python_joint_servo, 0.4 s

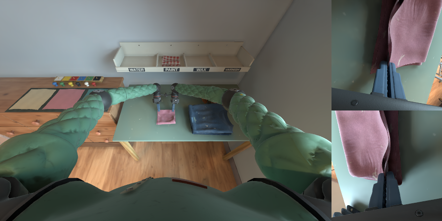R joints 64 17 -97 56 105 -89 -57, 783 -67 790, -60 10 -79, 80 10 -59, 2. L joints 63 16 -95 54 104 -90 -58, 787 65 786, -60 -10 -79, -80 9 59, 2. Torso joints 869. Base. Head 0 52. Camera 145 0 1620, 61 0 -79, 0 -100 0
right.servo_j([1.124, 0.301, -1.689, 0.973, 1.837, -1.556, -1.002])
right.gripper.move(0.002)
left.servo_j([1.107, 0.287, -1.657, 0.942, 1.809, -1.575, -1.006])
left.gripper.move(0.002)
torso.move(0.869)
base.move(0.000, 0.000, 0.000)
head.move(0.000, 0.906)

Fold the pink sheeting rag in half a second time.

right.servo_j([1.125, 0.302, -1.688, 0.974, 1.838, -1.559, -1.002])
right.gripper.move(0.016)
left.servo_j([1.108, 0.287, -1.656, 0.943, 1.810, -1.577, -1.005])
left.gripper.move(0.016)
